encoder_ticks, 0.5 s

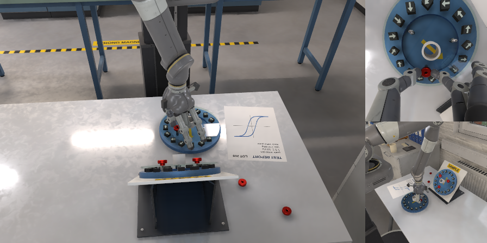R joints 25 69 16 129 51 -27 -82, 363 -31 798, 0 -1 -100, 88 47 -1, 21, tips 0 -24 176, 30 112 167, 0 21 178, -30 109 169. Torso joints 960. Base. Camera 1176 -184 1600, -71 15 -69, 20 98 1
2336,2834,2233,3514,2623,1744,1114,21,0,-24,176,30,112,167,0,21,178,-30,109,169,960,0,0,2048

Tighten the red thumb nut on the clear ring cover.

2477,2882,2342,3514,2765,1632,1496,7,0,-20,175,30,104,172,0,15,176,-30,108,170,959,0,0,2048
